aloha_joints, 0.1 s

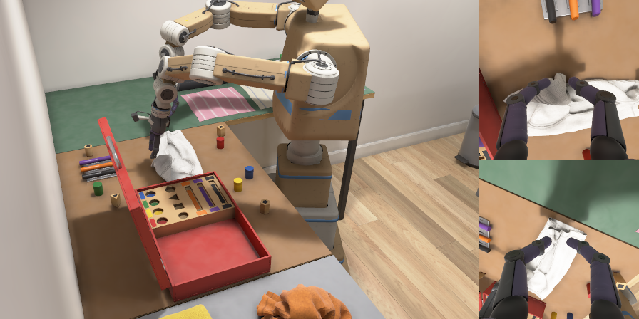R joints 95 9 -104 63 -70 3 -78, 516 -140 95, 17 7 -98, -71 -68 -17, 24, tips 0 -21 146, 0 20 147. L joints 98 -8 -123 58 -58 9 -93, 525 77 70, 26 0 -97, 27 -96 7, 29, tips 0 24 146, 0 -22 146. Torso joints 505. Base. Camera 209 1382 905, 1 -83 -55, -100 -3 1
[1.702, -0.134, -2.151, 1.005, -1.009, 0.150, -1.630, 0.23, 0.000, 0.024, 0.146, 0.000, -0.022, 0.146, 1.649, 0.161, -1.812, 1.108, -1.227, 0.054, -1.359, 0.19, 0.000, -0.021, 0.146, 0.000, 0.020, 0.147, 0.505, 0.000, 0.000, 0.000]

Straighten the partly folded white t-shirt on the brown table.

[1.662, -0.145, -2.170, 0.958, -0.970, 0.157, -1.661, 0.24, 0.000, 0.024, 0.146, 0.000, -0.023, 0.147, 1.624, 0.083, -1.808, 0.959, -1.233, 0.072, -1.278, 0.19, 0.000, -0.021, 0.146, 0.000, 0.020, 0.147, 0.505, 0.000, 0.000, 0.000]
